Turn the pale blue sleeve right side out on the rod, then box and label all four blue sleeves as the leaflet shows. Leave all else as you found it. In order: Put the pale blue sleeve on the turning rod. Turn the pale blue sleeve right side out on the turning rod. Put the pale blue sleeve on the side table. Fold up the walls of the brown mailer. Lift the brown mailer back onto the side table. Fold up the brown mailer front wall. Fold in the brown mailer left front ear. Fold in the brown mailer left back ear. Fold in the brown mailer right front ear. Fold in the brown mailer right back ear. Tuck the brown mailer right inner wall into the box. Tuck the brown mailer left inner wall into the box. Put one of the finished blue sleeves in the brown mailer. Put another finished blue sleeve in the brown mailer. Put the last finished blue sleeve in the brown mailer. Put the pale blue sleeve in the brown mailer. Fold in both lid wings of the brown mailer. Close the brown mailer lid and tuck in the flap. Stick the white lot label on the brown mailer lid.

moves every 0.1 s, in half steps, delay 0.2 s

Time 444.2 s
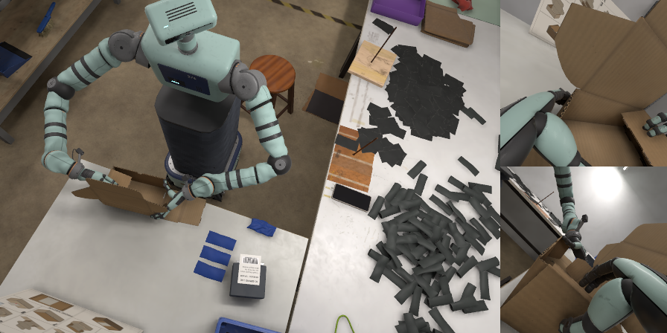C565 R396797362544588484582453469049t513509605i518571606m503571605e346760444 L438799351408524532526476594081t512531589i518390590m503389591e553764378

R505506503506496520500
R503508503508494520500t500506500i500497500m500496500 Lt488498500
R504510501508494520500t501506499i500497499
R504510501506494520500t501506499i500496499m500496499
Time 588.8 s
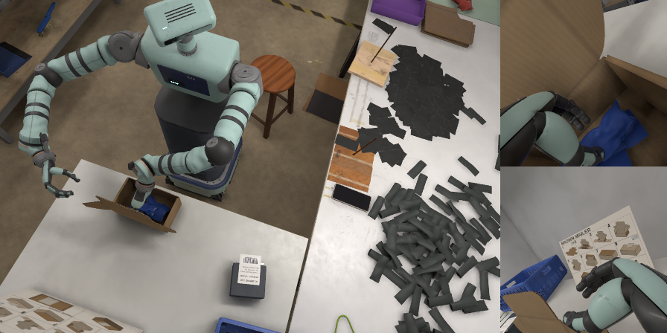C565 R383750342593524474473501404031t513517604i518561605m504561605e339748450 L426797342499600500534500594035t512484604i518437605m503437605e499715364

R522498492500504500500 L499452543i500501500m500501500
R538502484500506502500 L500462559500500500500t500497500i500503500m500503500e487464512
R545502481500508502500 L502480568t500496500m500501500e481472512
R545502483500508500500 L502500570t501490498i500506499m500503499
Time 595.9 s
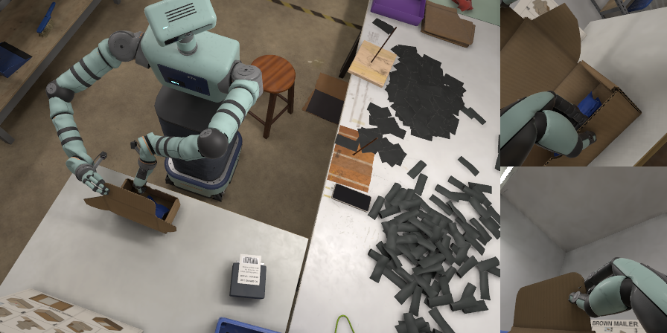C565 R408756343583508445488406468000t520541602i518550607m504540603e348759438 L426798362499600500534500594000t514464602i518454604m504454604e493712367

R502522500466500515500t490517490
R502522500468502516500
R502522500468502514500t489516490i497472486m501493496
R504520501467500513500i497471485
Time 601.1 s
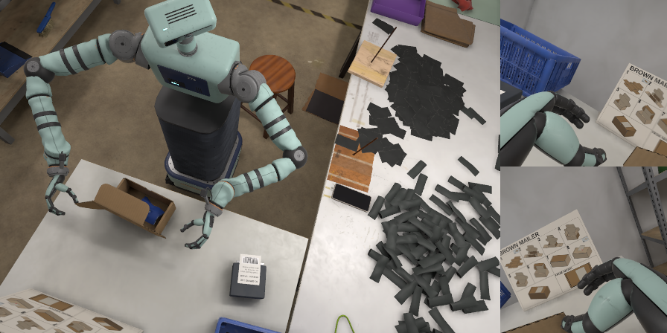C565 R373772331571530437433501425040t512513604i518565605m504566605e338735444 L472774308411529464462500593040t513487604i518435605m504434605e566756382

hold
hold
R500500500
R498500502 L498498502
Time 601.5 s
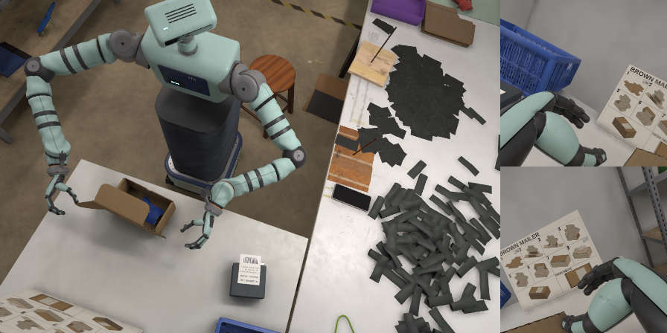C565 R373772332571530437433500425040t512513604i518565605m504566605e338735444 L472774308411529463462500592040t513487604i518434605m504434605e566757382

R498498502
hold
hold
L477496495500504500500e475518493
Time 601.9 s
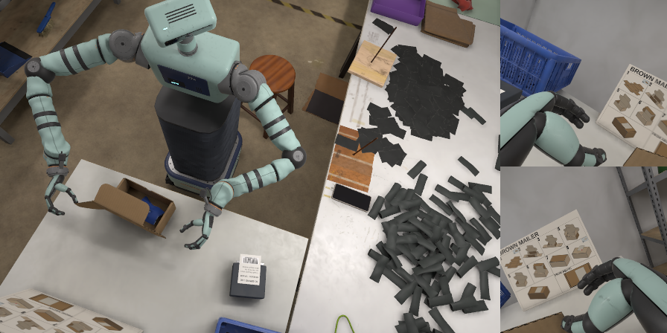C565 R372773331571530437433500425040t512513604i518565605m504566605e338736444 L472774308412529463462500592040t513487604i518434605m504434605e565757382

R503496503t500501500 L451496490500510500500m500501500e456530485
R513496505500502500500 L445496490500510500500e452530484
R525498509500506500500 L449496497500508500500t500499500i500501500m500502500e455530489
R530498513500508500500t501505500i500497500m500499500 L456496507t500495500i500503500m500501500e458534495
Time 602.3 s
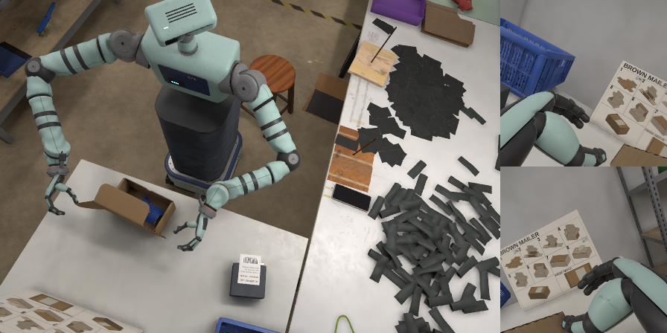C565 R373773332571530436433501426040t512513604i518565605m504566605e339735444 L463774307410529468467500594040t513487604i518434605m504434605e559762380

R532498515500508500500t500501500i500499500 L460498516t500498500i500502500m500502500e458540503
R532496513500506500500t500503500i500498500 L463496521500498500500t500497500i500502500e458542507
R529496510500506500500t500499500i499500500 L465492521t500501500e460538508
R517498508i500501500 L478494516e472524504
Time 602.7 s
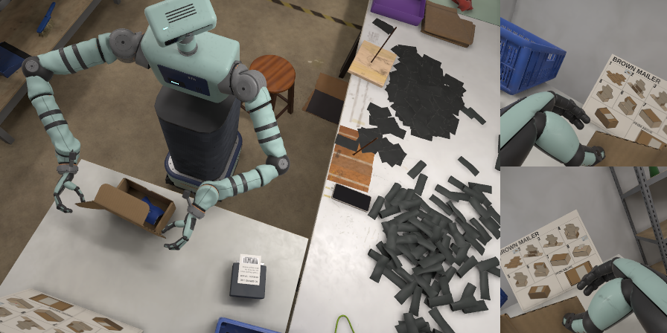C565 R380773334567530432429501430036t513516604i518564605m504565605e339731442 L454774309409529469468500595035t513484604i518437605m504436605e550770380

Ri500501500 L492496507t500501500e489508502
Le496502499
Rt500502500i500497500m500498500 Lt500497500i500503500m500502500
Rt500501500i500499500m499500500 Li500502500m500501500
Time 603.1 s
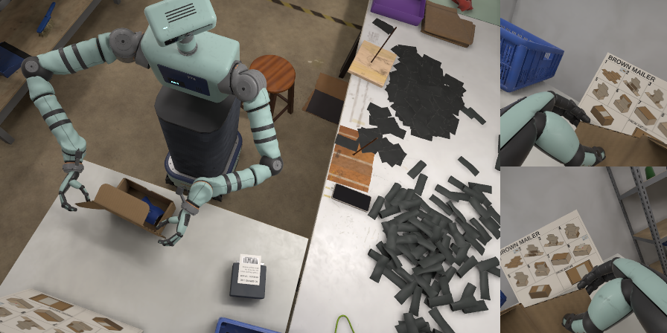C565 R381773335566530431428501431037t513515604i518564605m504565605e339731441 L451774311409529469468500595035t513485604i518437605m504437605e547773381

Rt500506500i500496500m500498500 Lt500493499i500505499m500502500
Rt500499500i500500501m500499500 Lt500499500i500501500m499500500
Rt500503500i500497500 Lt500497500i500503500m500502500
Rt500500501i500499500m500498500 Lt500501500i500499500m500502500
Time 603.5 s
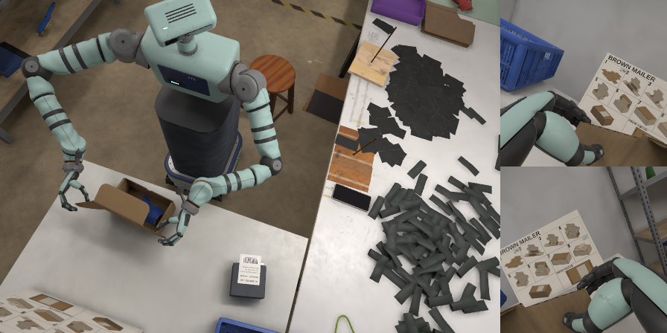C565 R381773334566530431428501431032t513518604i518562605m504563605e339731441 L451774311409529469468500595028t513480604i518441605m504438605e547773381

Rt500502500i500497499m500499500 Lt500497500i500502500m500501500
Rt500506499i500494499m500498500 Lt500499500m500502500
Rt500504500i500497500m500496500 Li501500500m500501500
Rt500502500m500496500 Lt500496499i500503499m500502499
Rm499500500 Lt500501500i500499500m500501500
Rt500506499i500496499m500499500 Lt500497500i500502500
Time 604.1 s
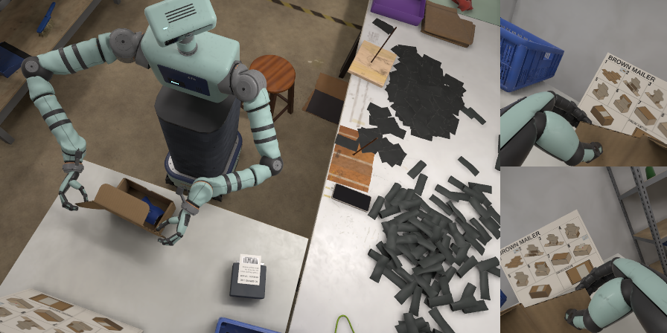C565 R381773334566530431428501431023t513522604i518557605m504559605e339731441 L451774311409529469468500595025t513479604i518443605m504441605e547773381

Rt500501500i500499500 Lt500494499i500504500m500502500
Rt500504499i500497499m500498499 Lt500492498i500506499
Rt500500501i500499500m500498500 Lt500499500i500502500m500504500
Rt500501501i500498501m500496501 Li500500501m500504501
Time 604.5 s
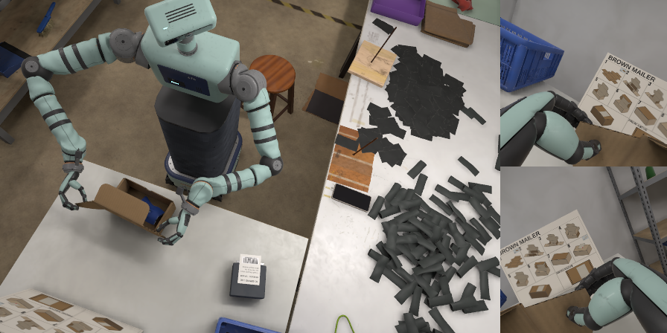C565 R381773334566530431428501431019t513525604i518555605m503558605e339731441 L451774311409529469468500595015t513473603i518447605m504443605e547773381

Ri500499501 Lt500504501i500498500m500499500
Rt500502499i500499500m500499500 Lt500497499i500503499m500500499
Rt500500499m500498500 Lt500502501i500501500m500501500
Lt500498500i500503500m500503500
Rt500499500 Lt500494499i500504499m500504500
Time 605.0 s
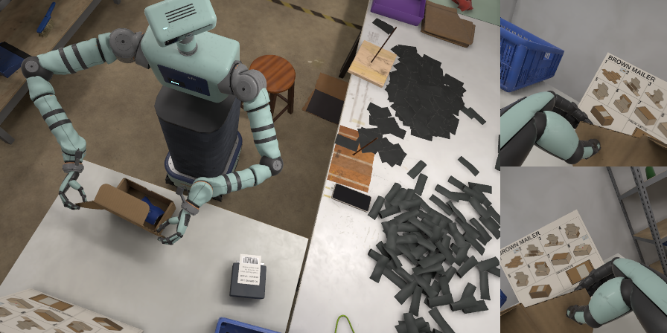C565 R381773335566530431428501431015t513526604i518553605m503555605e339731441 L451774311409529469468500595014t513473603i518448604m504445605e547773381

Lt501492498i500505499m500504499
Rt500501500i500498500m500497499 Lt500501500i500499500m500499500
Rt500503500i500496500 Lt500499500i499500500m500499500
Ri500497500m500497500 Lt500495499i499503499m500501500
Rt500499500i500500499m500500501
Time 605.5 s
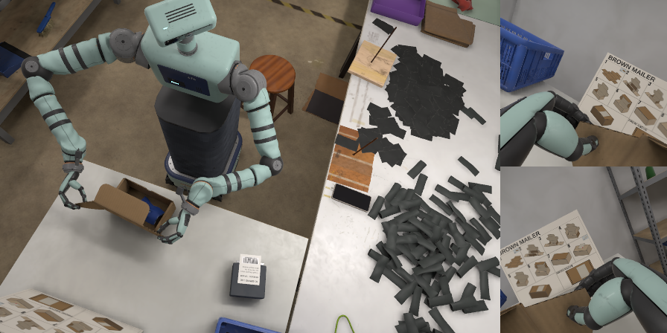C565 R381773334566530431428501431014t513526604i518553605m503552605e339731441 L451774311409529469468500595008t513470603i518451604m504449604e547773381

Rt500503499i500498499m500499500 Li500504499
Rt501508498i500495499m500498499 Lt501495499m500502500
Ri500495499m500497498
Ri500495499 Li500504499
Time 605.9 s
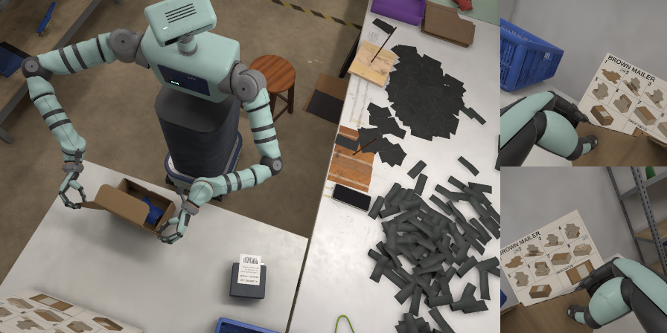C565 R381773335566530431428501431010t513528604i518550605m503550605e339731441 L451774311409529469468500595006t513469603i517452604m504450604e547773381

Rt500506498i500495498m500498499 Lt500495498m500502499
Rm500498500
hold
Ri499498500 Lm500501500
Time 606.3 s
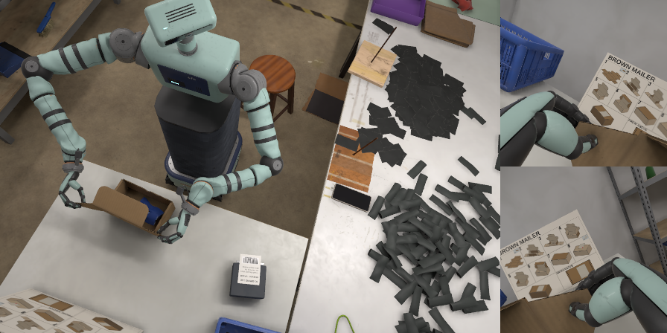C565 R381773335566530431428501431004t513531603i518547604m503548604e339731441 L451774311409529469468500595004t513468603i517453604m504451604e547773381

Rt501505499m500498499 Lt501495499
hold
Ri500496499
Li500504499
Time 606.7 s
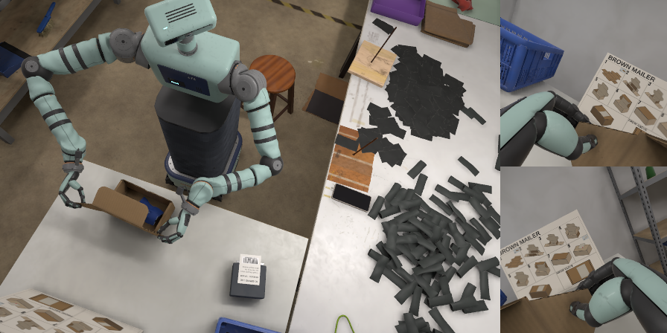C565 R381773335566530431428501431003t513531603i517547604m503548605e339731441 L451774311409529469468500595003t513468603i517453604m504451604e547773381

Rt501506498m500497499 Lt501495498m500502499
R504496501
L502496502
hold
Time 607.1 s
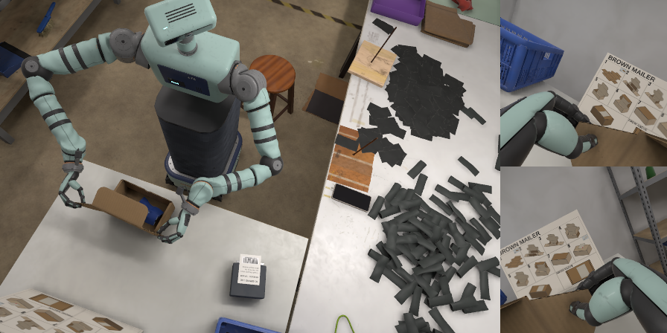C565 R381773335566530431428501431003t513531603i518546604m503547604e339731441 L451774311409529469468500595003t513468603i518453604m504452604e547773381

hold
hold
R507494516500508502500 L503496515500492500500
R512492531500516502500 L504496528498486500500e480544528
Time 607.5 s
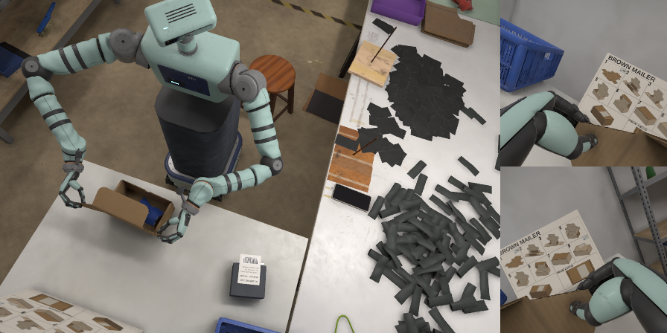C565 R382773334566530431428501431002t513532603i518546604m503547604e339731441 L451774311409529469468500595002t513467603i518453604m504452604e547773381

R519492535500520500500 L502494531498488502500e475546530
R526494532498524500500 L498494530500490502500e479530520
R533494527498526500500 L492496527500492500500e478524516
R538496522500526500500 L488498526500494500500e471530520
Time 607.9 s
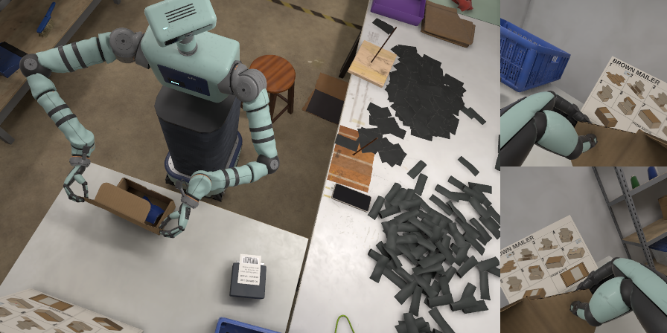C565 R384772341555530422418500442001t512533603i518546604m503548605e339729441 L452773316412528461460500592001t513466602i518453604m504451604e544781386

R542498515500526500500t502501500i500495498m501496498 L484496527500494500500e464534525
R545498511500524500500 L482496527e467528520
R546498506500520500500 L479494524e473518511
R545500499500518500500t501502500m500497499 L477496522e474512505
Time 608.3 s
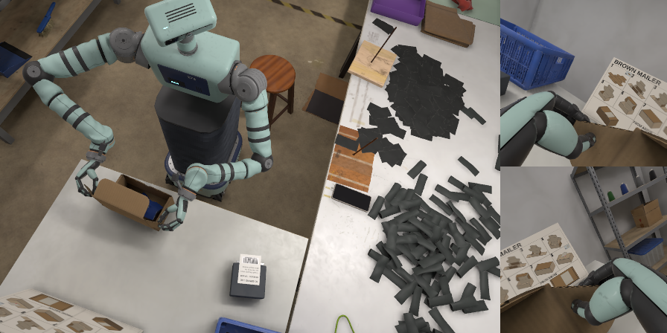C565 R391772344539529413409500459000t513534602i518546604m504547604e343731434 L449773321414529458456500590001t513465602i518453604m504451605e538787391

R546500497500514500500i499496499 L475498521t501499501i500505499m500504499e474510505
R544500497500508500500 L475500521e474508505
R529500498 L483500515e483504503
Rt501501500 L490498508500500502500e490502500
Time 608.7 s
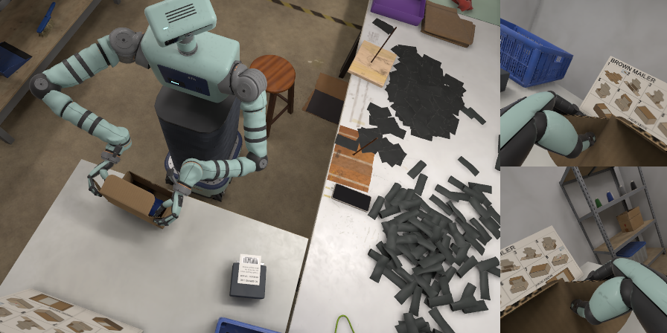C565 R399772344530530409405500469000t513535603i518547605m504548605e350734424 L445773325414529458456500590000t513465603i518453605m503451605e534789392

Ri500493497m500494498 Li499507497
Rt501499500 Lt502500500
Ri500495498m500495498 Lt501500500i499505498m500504498
R508498500t500499500i499498499m500498499 L493500503i500502500m500501500
R503498503i499501500m500501500 L497498503t500501500i500499500m500499500
R502496502t500498500i500502500m500502500 L500498502t500502500i501499500m500498500
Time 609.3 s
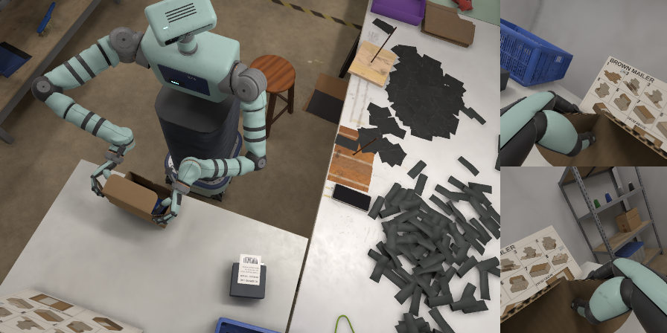C565 R399772344530530409405500469000t513535602i518548605m504549605e350734424 L444773326414529457456500590001t512464603i518452605m503450605e534789393

R497496503 L504498499i500498500
R490496508500498500500i500501500 L513496497500502500500t500502500i500499500
R481498512 L522496494500504500500
R477496513500496500500 L528496494500504500500
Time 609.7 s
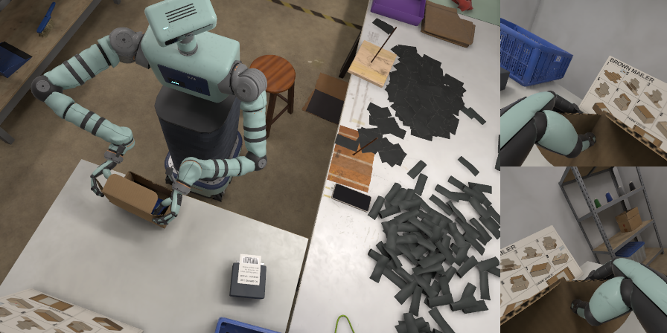C565 R399772345530530410405500468004t513533602i518550605m503551605e349734425 L445773325414529458456500590005t512466603i518450605m503448605e535789392

R477494513 L528498494500504500500
R479494514498496500500 L526496493500506500500e535482491
R479498514t500502500 L524494491500506502500e535480491
R477500513500496500500 L524494491500506502500t500499500m500501500e532482494
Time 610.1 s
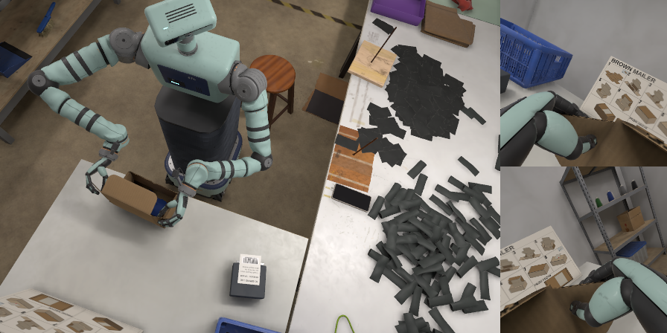C565 R394772347533530410406500466006t513532602i518550605m503552605e345733431 L450773324412529461460500591006t512467603i518449605m503448605e542786392

R479498514 L524496495500504500500e527484498
R488498510500498500500 L516496499
hold
R500498502i500499500
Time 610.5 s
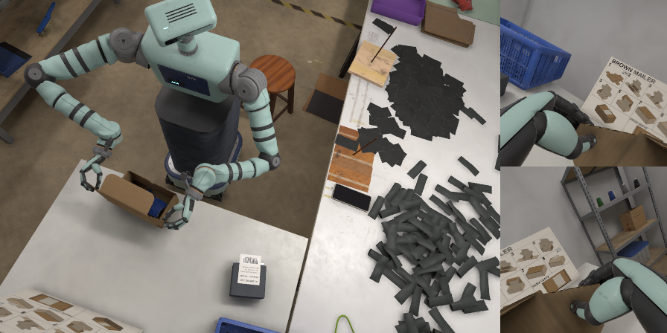C565 R389772350535530411407500463005t513533603i518550605m503552605e342732436 L455773322411528465463500593005t512467603i518449605m503448605e548783391

Rt500495502i500500501 Lt500504502i500501500m500502500
Rt500500501i500497499m500498499 L500498502t501501500i499503499m500502499
Rt501506498i500493497m500496498 Lt501495499i499507498m500504499
Rt500504498i500496498m500498499 Lt500502501i499500500m500501500
Rt500502499i500499500 Lt500504501
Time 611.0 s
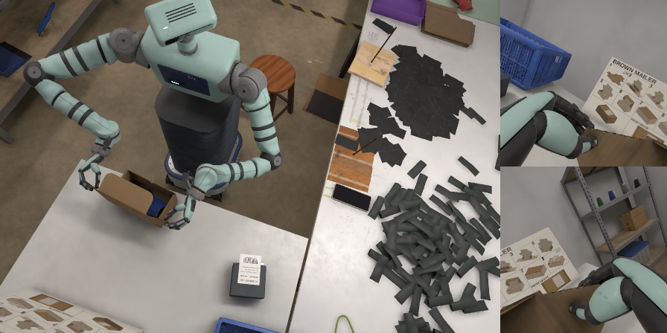C565 R389772350535530411407500463004t513532604i518548604m503550605e342732436 L455773322411528465463500593004t513467603i517452605m503450605e548783391

Rt501506498i500498500m500498500 Lt501495498i500503499m500502499
Rt501510496i499494498m500497499 Lt502485494i500510496m500505497
Rt501511495i499493497m500496498 Lt502481492i500512495m501507497
Rt501512495i499493497m500496498 Li499511495
Rt501511496 Lt502484493i499511495m500507497
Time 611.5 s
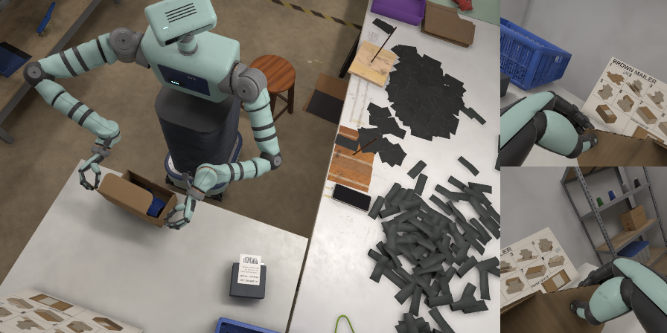C565 R389772350535530411407500463001t513534603i517546604m503549604e342732436 L455773322411528465463500593000t513466603i517454604m503451604e548783391

Ri500494498 Lt502484493
Rt502511496 Li500512495
Lt503483492
hold
hold
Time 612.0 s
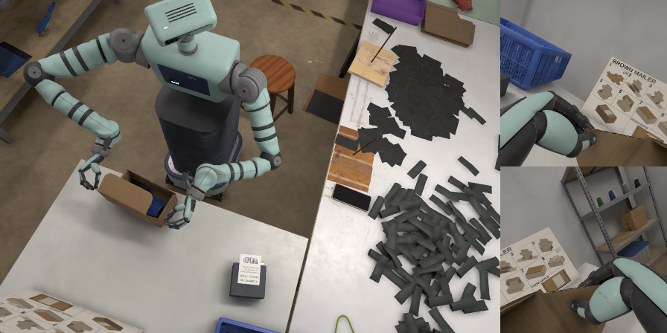C565 R389772350535530411407500463000t513534603i517546604m503548604e342732436 L455773322411528465463500593000t513465603i517455604m503452604e548783391

Rt501506498i500497499m500498499
Rt499500500i499500500m500499500
Rt500499500i500501500m500501500
Rt500499500i500502500m500502500
Rt500498500i500502500m500503500
Rt500498500i500503500m500503500
Rt500493500i500507500m500505500
Rt500493501i500506501m500504501
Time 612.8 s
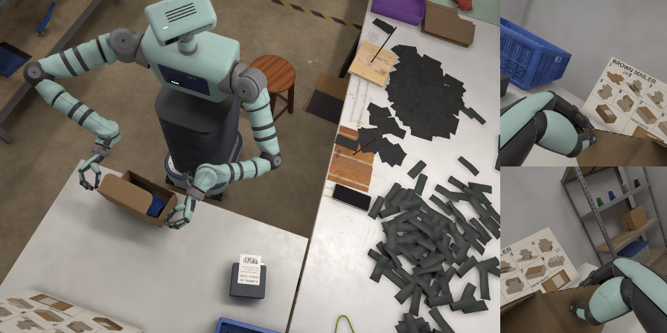C565 R389772350535530411407500463006t513531603i517549604m503551604e342732436 L455773322411528465463500593000t513465603i517455604m503452604e548783391

Rt500494501i500505501m500503501
Rt500496501
R500496502t500497500i500502500m500502500
R495496503t500498500
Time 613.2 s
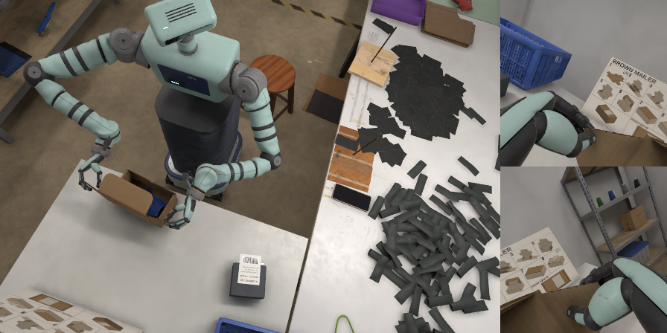C565 R389772350535530411407500463018t513524604i517555605m503555605e342732436 L455773322411528465463500593000t513465603i517455604m503452604e548783391

R490498508
R485498513
R485498513 Lt502484493m501507497
hold
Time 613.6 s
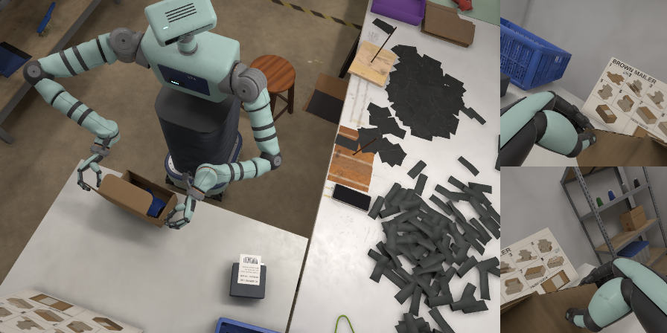C565 R387772351535530411407500463022t512522604i517557605m503557605e341731439 L456773322411528465463500593000t513465603i517454604m503452604e548783391

hold
hold
R502496502t500505500i500495500m500495500
hold
Ri500495500m500495500
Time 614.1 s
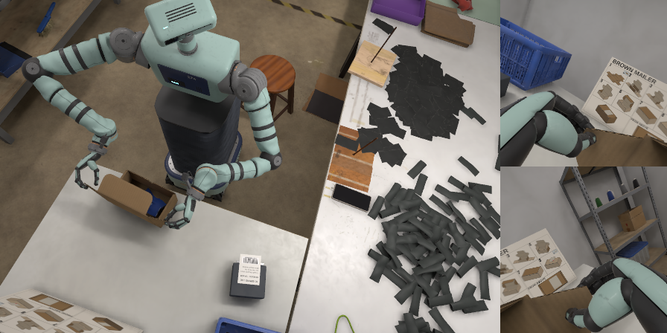C565 R386772352535530411407500463022t512522604i517557605m503557605e340731440 L456773322411528465463500593000t513465603i517455604m503452605e548783391

Rt500503500i500495500m500495500
Rt500503500i500495500m500495500
Rt500503500i500495500m500495500
Rt500504500i500494500m500495500
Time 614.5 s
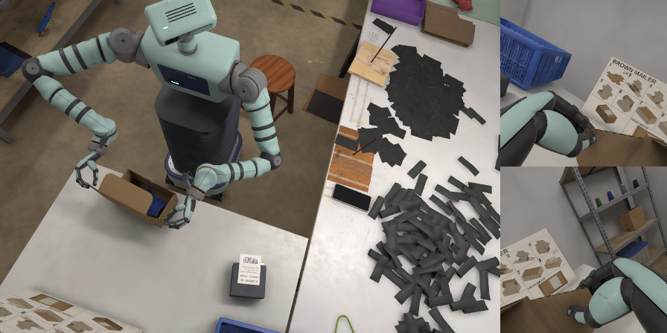C565 R386772352535530411407500463011t513527604i517551605m503551605e340731440 L455773322411528465463500593000t513465603i517455604m503452605e548783391

Ri500497500m500495500
Rt500501500m500498500
Rt501509497i500494497m501498498
Rt502517493i499489495m501496497
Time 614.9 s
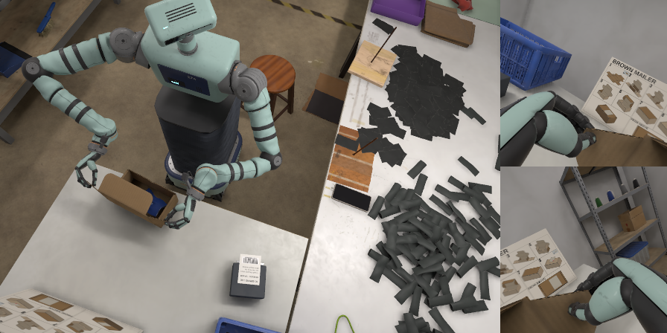C565 R386772352535530411407500463004t513529605i517546606m503545606e340731440 L455773322411528465463500593000t513465603i517454604m503452605e548783391

Rt503522490i499487494m501493496
Lt501492497i500506498m500503499
Rt502518493i500489496 Lt500499500i500499500m500501500
Rt503519491i500488494m500493496 Lt500501500m500499500
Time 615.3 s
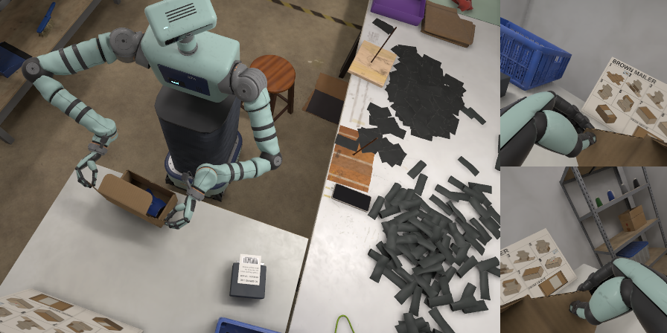C565 R386772352536530411407500463000t513532604i517543604m504545605e340731440 L455773322411528465463500593000t513465603i517455604m503452605e548783391

Rt502514495i500492497m500495498 Lt500501500i500499500m500498500
Ri499493497 Lt500502500i500498500m500498500
Lt500502500i500497500m500497500
Lt500504500i500496500m500497500
Li500498500
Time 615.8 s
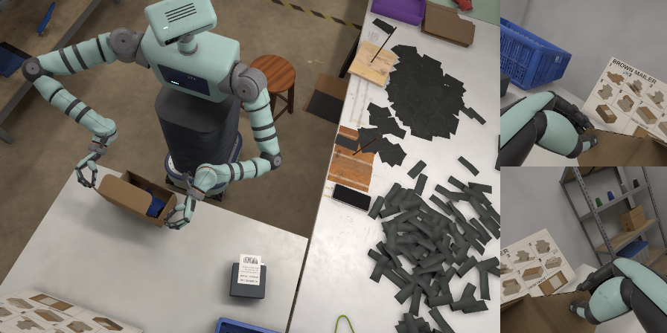C565 R386772352535530411407500463000t513532604i518543605m504545605e340731440 L455773322411528465463500593005t513468603i517452605m503450605e548783391

Lt500504500i500498500
Lt500504501i500498501m500499500
L495498503
L485498503i500498500
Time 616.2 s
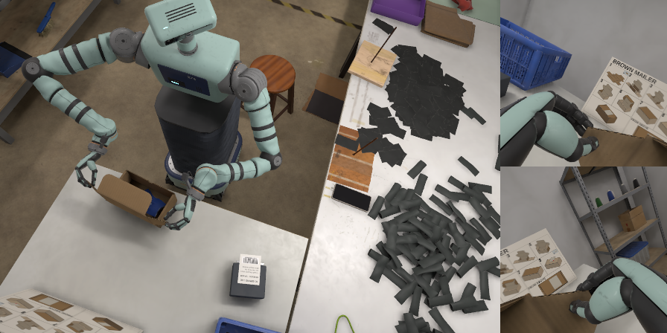C565 R386772352535530411407500463000t513532604i518543605m504545605e340731440 L455773322411528464463500593012t513472603i517448605m503447605e548783391

L485498505t500496501i500505500m500505500
L493498505
Lt500495500i500505500m500505500
Lt500494500i500506500m500506500
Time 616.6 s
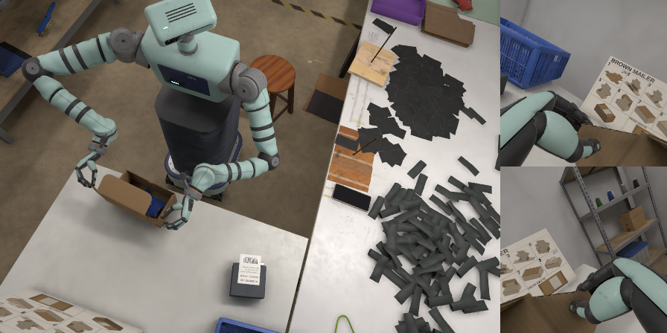C565 R386772352535530411407500463000t513532604i518543605m504545605e340731440 L453773322411528464463500593014t513474605i517448605m503447605e546784391

Lt500494500i500506500m500506500
Lt500497499m501501499
Lt501490496i500507497m501502498
Lt502481492i499512494m501504497
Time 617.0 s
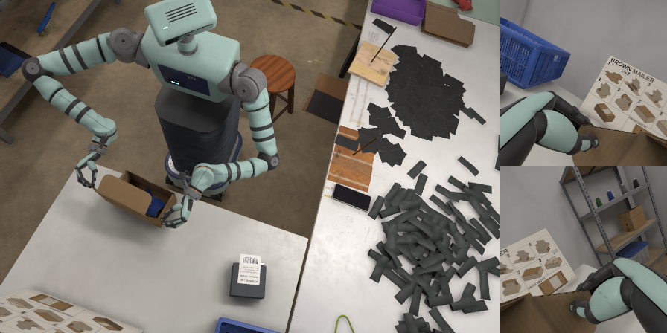C565 R386772352535530411407500463000t513532604i518543605m504545605e340731440 L453773322411528465463500593003t512469606i517453607m503454606e546784391

Lt503475488i499514492m500507496
Lt503477489
Lm500508497
L502496500m501508496
